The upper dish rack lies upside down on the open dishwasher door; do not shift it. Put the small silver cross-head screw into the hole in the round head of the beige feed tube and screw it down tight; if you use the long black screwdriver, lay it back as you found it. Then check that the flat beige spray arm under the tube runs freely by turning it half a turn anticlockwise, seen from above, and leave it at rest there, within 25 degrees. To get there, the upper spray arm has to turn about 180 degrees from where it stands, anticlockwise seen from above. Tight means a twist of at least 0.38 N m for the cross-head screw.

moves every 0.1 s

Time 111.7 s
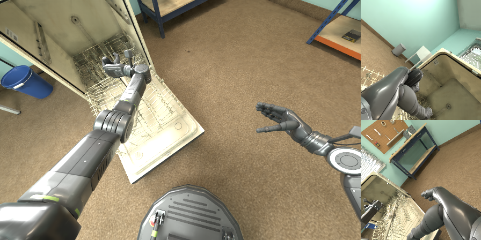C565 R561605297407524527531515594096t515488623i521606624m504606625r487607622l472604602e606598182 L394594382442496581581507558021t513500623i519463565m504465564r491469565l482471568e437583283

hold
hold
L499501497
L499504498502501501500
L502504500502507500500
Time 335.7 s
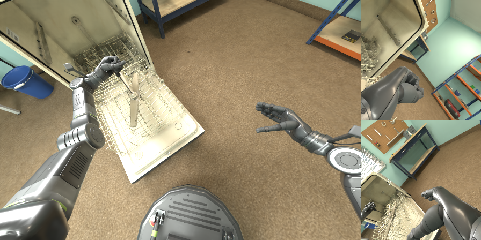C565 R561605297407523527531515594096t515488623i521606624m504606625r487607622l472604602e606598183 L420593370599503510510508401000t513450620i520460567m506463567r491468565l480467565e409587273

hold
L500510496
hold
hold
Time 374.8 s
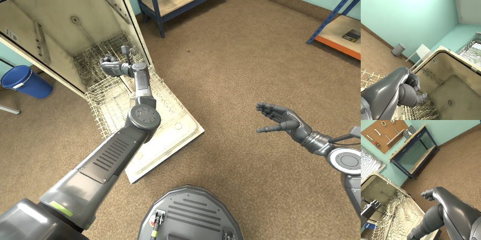C565 R561605297407524527531515594096t515488623i521606624m504606625r487607622l472604602e607598182 L395592381444503583583509556000t515464625i520464571m505465569r492470567l481472567e460580282

Li500498496m501498496r499497497l502498495
Li500498497m500498496r499497497l502497496
Li500498496m500498496r499497496
L499498499499500499500t500499500i500498496m499497496
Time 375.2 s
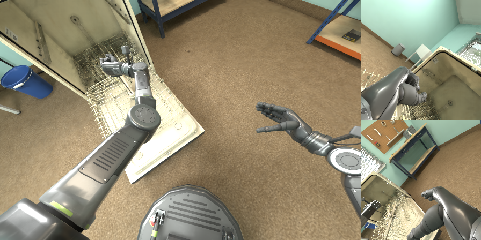C565 R561605297407524527531515594096t515488623i521606624m504606625r487607622l472604602e607598182 L395592381444502583583508556000t515464624i520462568m506464567r491468565l482470564e460580282

hold
Li501497497m500497497r499497496
Lt501499499r499498496
Lt504480493m500496498r499498495
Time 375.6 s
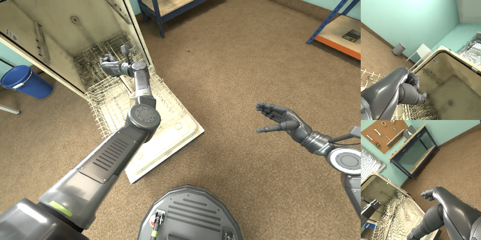C565 R561605297407524527531515594096t515488623i521606624m504606625r487607622l472604602e607598182 L394592381444503583583507556000t515462624i520461567m506463567r491468564l482469563e461579283

Lt507468485
Lt506469483i500498496r498498494
Lt505475483i499498495m500497496r498499494
Lt505478483i499499493m500498495
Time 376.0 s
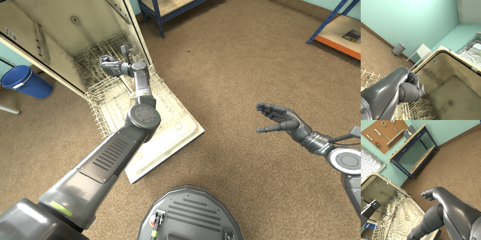C565 R561605297407524527531515594096t515488623i521606624m504606625r487607622l472604602e607598182 L394592381444502583583507556000t519442615i521459567m505462567r491467564l481469563e460580283

Lt505479484r498499493
Lt505480484i499499493m500498494r499499493
Lt504480484m500498494
hold
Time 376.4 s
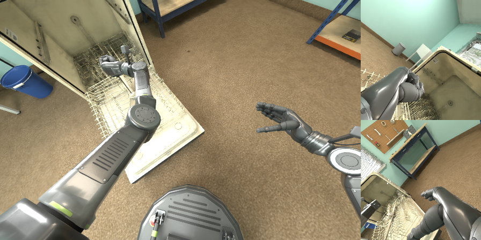C565 R561605297407524527531515594096t515488623i521606624m504606625r487607622l472604602e607598182 L394592381444502583583507556000t520439611i520459567m505463566r491468563l481469563e460580283

hold
L501502499498501500500
L501505500498503500500
L501508500499504500500
L501509499499504500500e496510495
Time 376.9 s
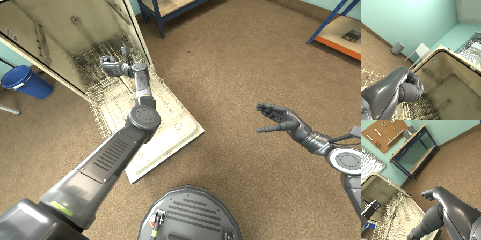C565 R561605297407524527531515594096t515488623i521606624m504606625r487607622l472604602e606598183 L395593382446502584584508554000t520439611i520459567m505463566r491468563l481469563e460581282

L501512499498504500500e495512494
L501514499e496512495
L501515499499502500500e497510496
L501514498e498508497
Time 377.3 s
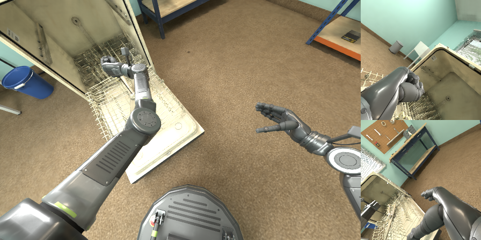C565 R561605297407523527531515594096t515488623i521606624m504606625r487607622l472604602e606598183 L395593383449504586586508551000t520439611i521459567m506463566r491468563l481469563e459583282

hold
hold
L505514500500515501500e505527479
L510514501501526501500e507541467
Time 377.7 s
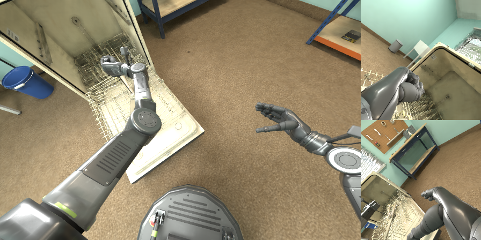C565 R561606297407524527531515594096t515488623i521606624m504606625r487607622l472604602e606598183 L395593384454505589589508546000t520439611i521459567m506463566r491468563l482469563e460585280

L510513499501522501500e504535471
L506513498501511502500e498520484
Le495511492
hold
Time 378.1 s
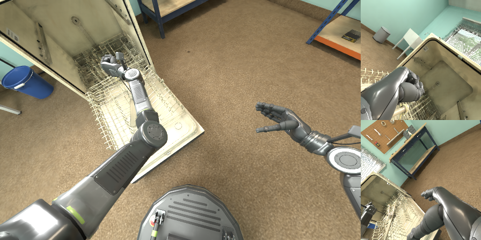C565 R561605297407524527531515594096t515488623i521606624m504606625r487607622l472604602e606598183 L399593385471504596596508528000t520439611i521459567m506463566r491468563l482470563e463591275

hold
L505514498501515501500e491523481
L510515499501526501500e488531474
L509514498501522501500e488527477
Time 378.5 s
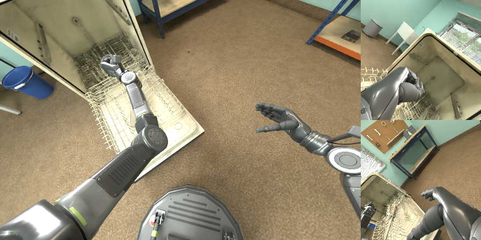C565 R561605297407524527531515594096t515488623i521606624m504606625r487607622l472604602e606598184 L401593386487504599599508512000t520439611i521459567m506463566r491468563l482470563e463595271

L505514497e489518485
Le488515489
hold
hold
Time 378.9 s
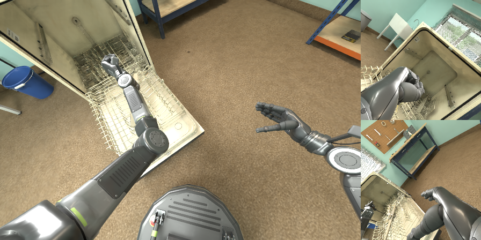C565 R561605297407523527531515594096t515488623i521606624m504606625r487607622l472604602e606598184 L403593387495505600600509505000t520439611i521459567m506463566r491468563l482470563e463596270

L502513495502515500500
L507512495503526500500e497509491
L506512494503522499500e494511491
L499512493502510500500
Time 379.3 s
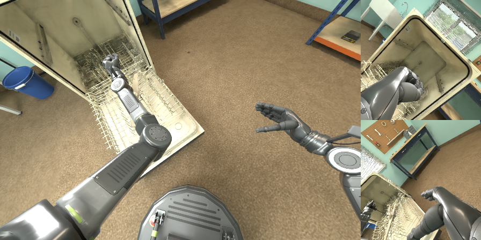C565 R561605298407523527531515594096t515488623i521606624m504606625r487607622l472604602e606598184 L408594387519506598598508481000t520439611i521459567m506463566r491468563l482469563e467592272

hold
hold
hold
L499511492503510499500e478526483
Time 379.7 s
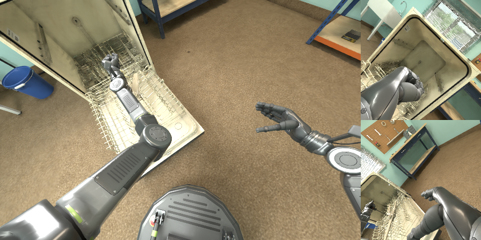C565 R561605297407523527531515594096t515488623i521606624m504606625r487607622l472604602e606598184 L408594387520506598598508480000t520439611i521459567m506463566r491468564l482469563e466592272

L503512491503519499500e467532479
L504512490503524499500e455537475
L506513490503524500500e449535475
L505513492502517500500e460526480
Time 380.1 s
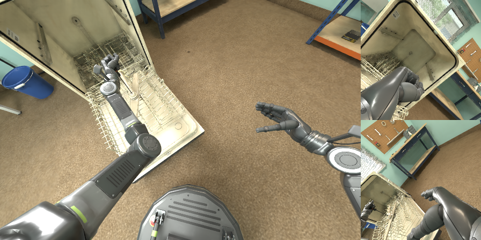C565 R561605297407524527531515594096t515488623i521606624m504606625r487607622l472604602e606598184 L411593384545504589589508455000t520438611i521459567m506463567r491468564l482470564e455601267

Le477515487
hold
hold
hold
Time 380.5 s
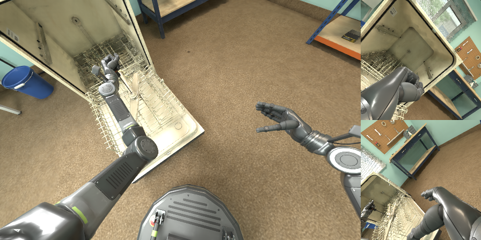C565 R561605297407523527531515594096t515488623i521606624m504606625r487607622l472604602e606598184 L412593384547504588588508453000t520438611i521459567m506463567r491468564l482470564e452603265

L503514494501512500500
L505514492501521500500
L506515491501526500500
L506515491501525500500
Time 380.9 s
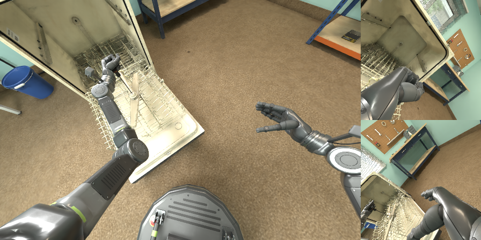C565 R561605297407524527531515594096t515488623i521606624m504606625r487607622l472604602e606598184 L415593382566504575575508434000t520438611i521459567m506462567r491468564l482470564e443605264

L504515493501518500500
L501515495
hold
hold
hold
